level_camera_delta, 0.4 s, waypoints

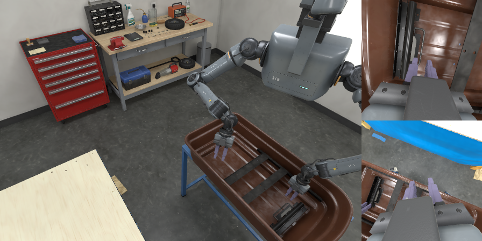R 209 963 768, -19 88 -45, -92 0 39, 31. L 638 1221 690, -25 95 -17, -57 0 82, 22. Base. Camera 2049, 0 68 74, 100 0 0

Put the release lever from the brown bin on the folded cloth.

R500500500 L474581486501498499500 B500500500
